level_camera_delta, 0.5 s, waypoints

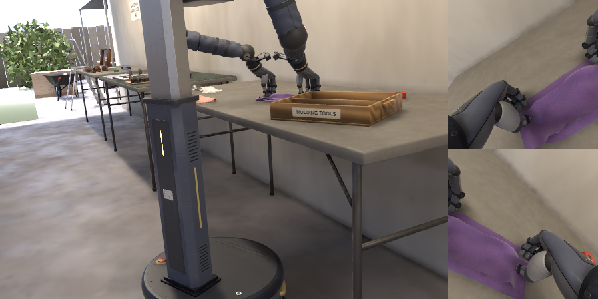R 320 261 1818, -5 100 5, 72 0 69, 17, tips 15 31 124, 21 63 125, 4 63 125, -12 63 121, -28 64 109. L 185 261 1960, 4 100 -5, -72 0 -69, 17, tips 15 -31 124, 21 -63 126, 4 -62 126, -13 -63 122, -28 -65 109. Base. Camera 1086, -2 25 97, 100 8 0

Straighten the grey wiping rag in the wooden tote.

R507481507500500500508t500496500i500503500m500504500r500504500l500504500 L507480506500500500508t500504500i500496500m500496500r500496500l500495500 B500500500
